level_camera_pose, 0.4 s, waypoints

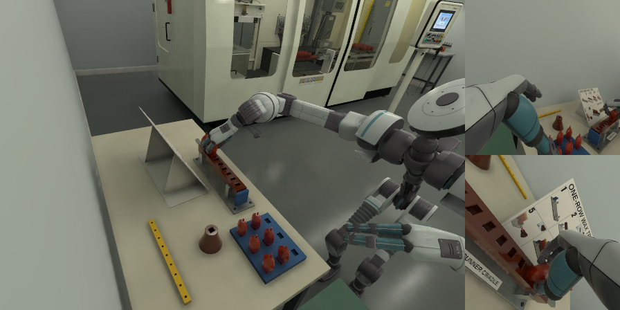R -29 632 937, -26 88 40, -84 0 -54, 36, tips 20 29 153, 34 86 155, 8 85 154. L 367 447 352, -49 65 58, 87 39 30, 119, tips 21 14 152, 30 -130 154, 6 -130 154. Base. Camera 769, 5 58 81, 100 -9 0
R493658484474588540416500446036t500500500i500500500m500500500 L592612338451565558587539530119t500500500i500500500m500500500 B500500500

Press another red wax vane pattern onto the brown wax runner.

R493658484474588540416499446040t500498500i500502500m500502500
